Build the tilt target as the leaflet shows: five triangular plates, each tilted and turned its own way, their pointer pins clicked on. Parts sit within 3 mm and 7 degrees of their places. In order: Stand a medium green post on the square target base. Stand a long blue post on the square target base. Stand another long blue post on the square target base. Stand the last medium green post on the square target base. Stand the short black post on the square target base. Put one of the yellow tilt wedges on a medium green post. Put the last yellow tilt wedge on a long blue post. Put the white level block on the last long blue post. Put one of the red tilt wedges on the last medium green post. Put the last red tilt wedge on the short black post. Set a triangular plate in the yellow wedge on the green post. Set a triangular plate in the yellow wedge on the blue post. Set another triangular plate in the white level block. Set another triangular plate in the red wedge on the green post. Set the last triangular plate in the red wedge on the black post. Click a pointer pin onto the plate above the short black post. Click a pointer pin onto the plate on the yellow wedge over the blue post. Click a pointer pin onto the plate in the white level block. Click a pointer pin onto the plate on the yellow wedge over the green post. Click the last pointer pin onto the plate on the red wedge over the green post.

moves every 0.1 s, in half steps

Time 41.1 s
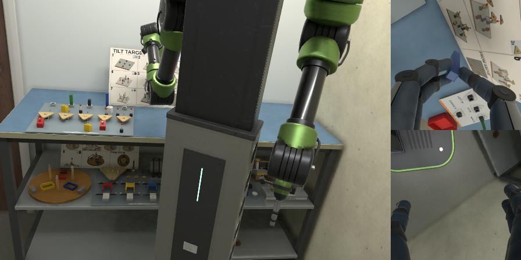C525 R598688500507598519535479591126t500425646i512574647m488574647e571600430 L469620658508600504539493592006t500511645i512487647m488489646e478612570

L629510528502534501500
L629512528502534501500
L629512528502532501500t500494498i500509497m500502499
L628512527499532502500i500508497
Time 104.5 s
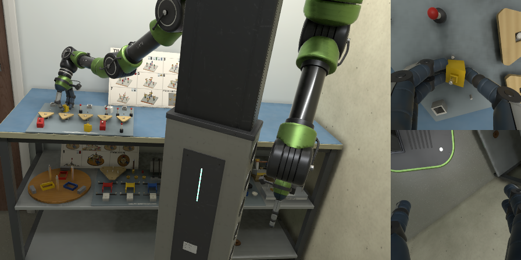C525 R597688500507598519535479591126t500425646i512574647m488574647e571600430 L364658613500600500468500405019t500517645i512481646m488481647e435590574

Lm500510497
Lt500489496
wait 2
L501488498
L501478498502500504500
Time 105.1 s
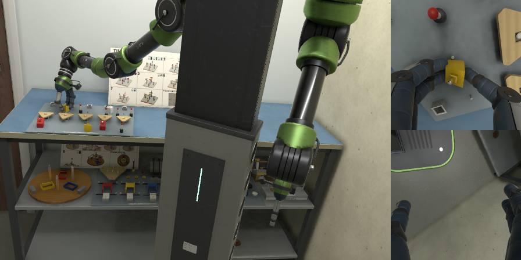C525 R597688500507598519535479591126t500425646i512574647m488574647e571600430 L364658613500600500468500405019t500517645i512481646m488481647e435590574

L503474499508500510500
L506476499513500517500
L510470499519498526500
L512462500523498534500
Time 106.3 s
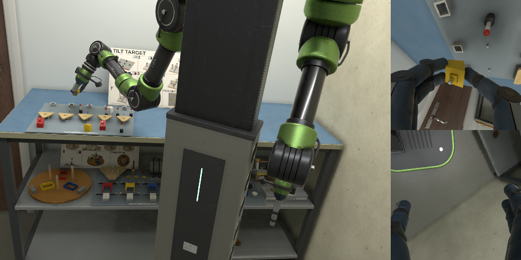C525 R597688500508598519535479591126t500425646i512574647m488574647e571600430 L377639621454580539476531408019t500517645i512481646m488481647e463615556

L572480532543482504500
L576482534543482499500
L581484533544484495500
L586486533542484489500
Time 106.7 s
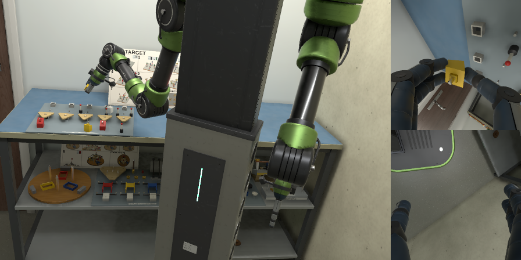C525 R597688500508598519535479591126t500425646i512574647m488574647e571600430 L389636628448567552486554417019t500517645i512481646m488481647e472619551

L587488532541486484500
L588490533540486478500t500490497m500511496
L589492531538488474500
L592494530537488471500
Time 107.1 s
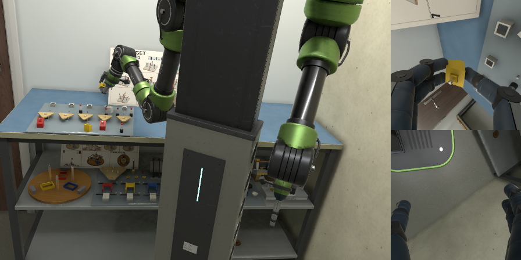C525 R598688500507598519535479591126t500425646i512574647m488574647e571600430 L405634634449559563500573432019t500517645i512481646m488481646e478621545

L593494529533490467500
L593494529530490464500
L593494526525492461500
L594496524521492459500
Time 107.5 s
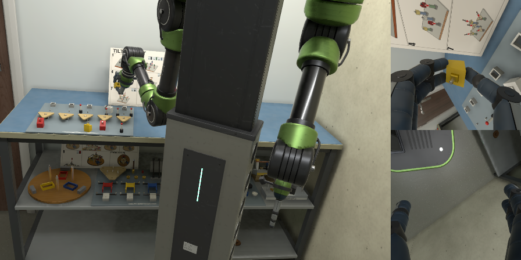C525 R598688500507598519535479591126t500425646i512574647m488574647e571600430 L419633639455556570518582446019t500518645i512481646m488482646e482622542

L594496524518492457500
L594498524515490455500
L593498521510490454500
L591498520507490455500
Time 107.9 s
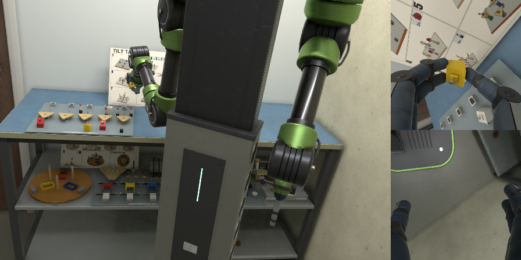C525 R598688500507598519535479591126t500425646i512574647m488574647e571600430 L438632644467559574545579458019t500518645i512481646m488482646e484622541

L592498519503490454500
L592498519500488455500
L591498518496486455500
L589500516493486455500
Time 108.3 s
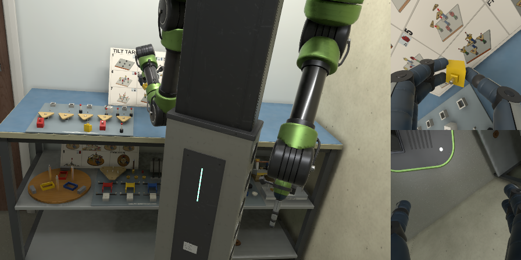C525 R598688500507598519535479591126t500425646i512574647m488574647e571600430 L454632648478566572568564463019t500518645i512481646m488482646e484622542

L590500515490486456500
L591498513486484458500
L591498513484482459500
L591498513480482461500
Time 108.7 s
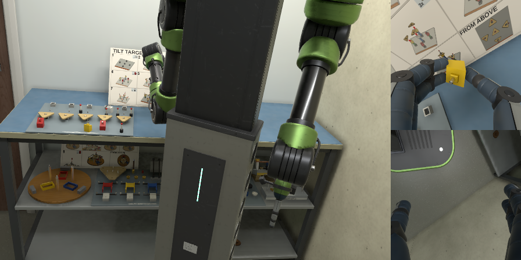C525 R598688500507598519535479591126t500425646i512574647m488574647e571600430 L471633651489575565585541467019t500518645i512481646m488482646e485621546

L591500510479480463500
L591498510477478466500
L592500509474476469500
L592498509473476471500
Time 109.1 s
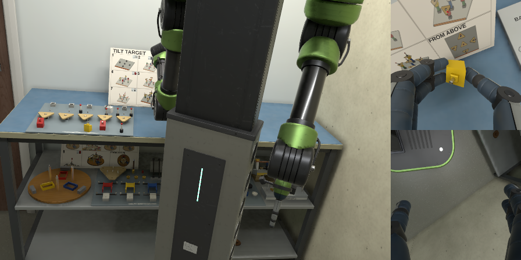C525 R598688500507598519535479591126t500425646i512574647m488574647e571600430 L487633653498585553595518476019t500518645i512481646m488482646e486620551

L591498506471474475500
L592500504469474478500
L593498503467472481500
L594500501466472486500
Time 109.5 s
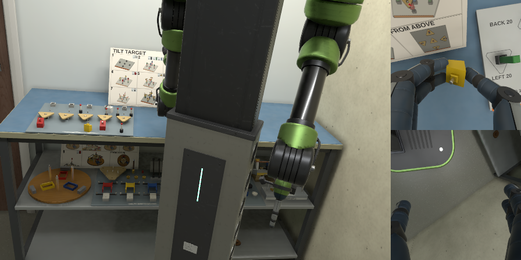C525 R598688500507598519535479591126t500425646i512574647m488574647e571600430 L503634654503593536600501490019t500518645i512481646m488482646e489619558

L597500500464472489500
L601500498464474494500
L598500496463478498500
L591502494466484502500
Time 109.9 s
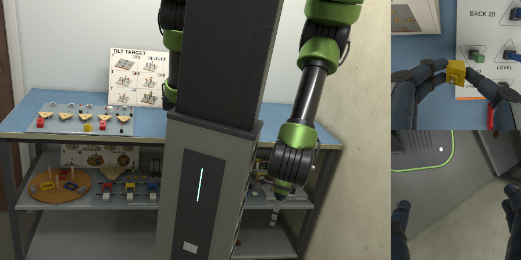C525 R598688500507598519535479591126t500425646i512574647m488574647e571600430 L520634654503599515600496507019t500518645i512481646m488482646e494615566

L573504494471490505500
L551506495478494505500
L528504497
hold
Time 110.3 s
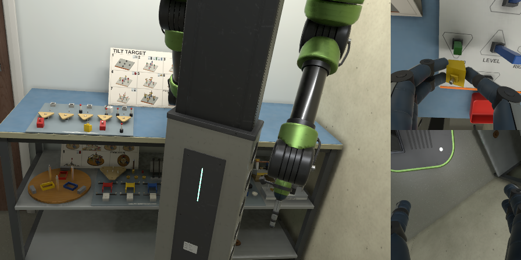C525 R598689500507598519535480591126t500425646i512574647m488574647e571600430 L531635653500600500599500512019t500518645i512481646m488482646e499612572

L501498498500500500500
L499498497
hold
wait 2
L497498498
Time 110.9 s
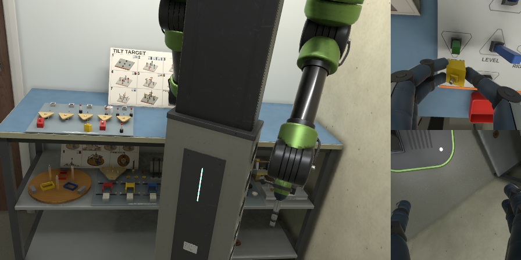C525 R598688500507598519535479591126t500425646i512574647m488574647e571600430 L531635653500600500599500512019t500518645i512481646m488482646e499612572

hold
hold
hold
hold
L500500504i500510496m500510497
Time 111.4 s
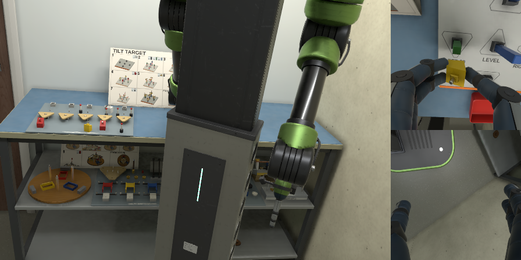C525 R598688500507598519535479591126t500425646i512574647m488574647e571600430 L531635653500600500599500512019t500518645i512481646m488482646e499612572

L499504513
L497510524
L497514527502500501500
L498514522
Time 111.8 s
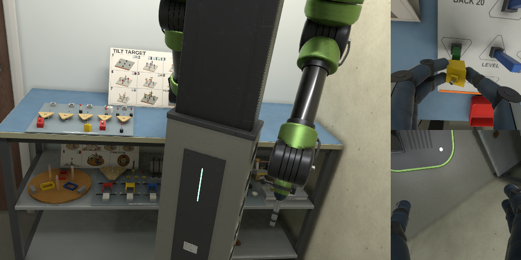C525 R598688500507598519535479591126t500425646i512574647m488574647e571600430 L531637656500600500599500512019t500518645i512482646m488482646e499611574

L500512512
L500508504
L498504499
L499502497
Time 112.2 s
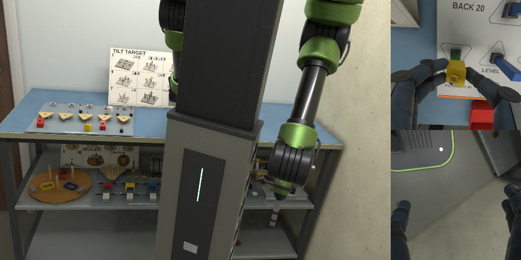C525 R598688500507598519535479591126t500425646i512574647m488574647e571600430 L530639658500600501599500512019t500518645i512482646m488482646e499610575

hold
hold
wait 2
L499500497
L499502497
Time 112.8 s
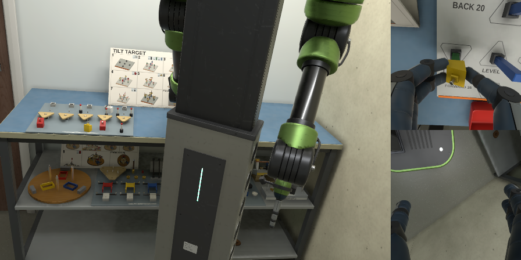C525 R598689500507598519535479591126t500425646i512574647m488574647e571600430 L530639658500600501599500512019t500518645i512482646m488482646e499610575

L499506497
L499506497
L499508497
L498510499
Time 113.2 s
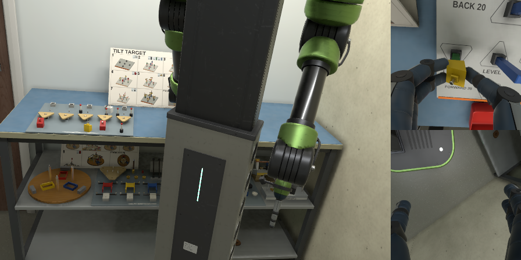C525 R598688500507598519535479591126t500425646i512574647m488574647e571600430 L530641658500600501599500512019t500518645i512482646m488482646e499611575

L500512500
L501512498
L501510498
L499510497
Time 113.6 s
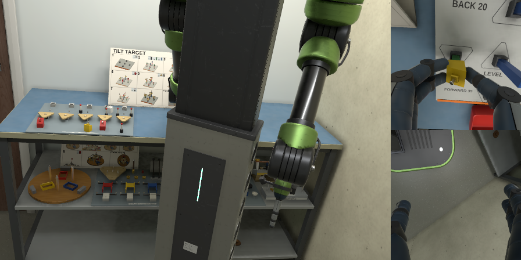C525 R598688500507598519535479591126t500425646i512574647m488574647e571600430 L530643658500600501599500512019t500518645i512482646m488482646e499611574

L499510497
hold
L499504497
hold
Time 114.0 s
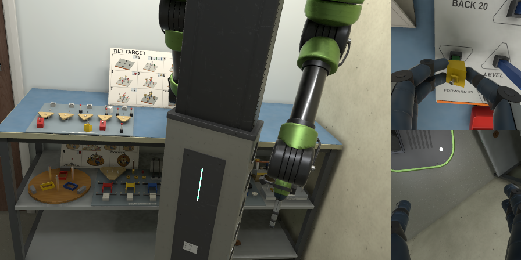C525 R598689499507598519535479591126t500425646i512574647m488574647e571600430 L530644658500600501599500512019t500518645i512482646m488482646e499611574

hold
L500500500
hold
hold
L499500497
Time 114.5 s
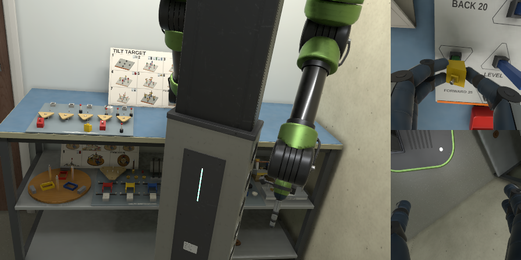C525 R598689500507598519535479591126t500425646i512574647m488574647e571600430 L530644658500600501599500512019t500518645i512482646m488482646e499611574

L499498497
hold
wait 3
Lt500494498i500505499m500505499
Lt500499500i500501500m500501500
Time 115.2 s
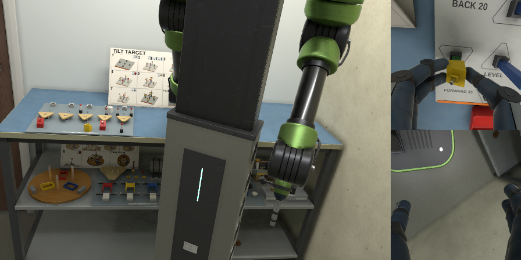C525 R598688500507598519535479591126t500425646i512574647m488574647e571600430 L530644658500600501599500512019t500518645i512482646m488482646e499611574

Lt500502500i500499500m500499500
Lt500503500i500497500m500497500
L500500500t500504500i500496500m500496500
Lt500507500i500493500m500493500
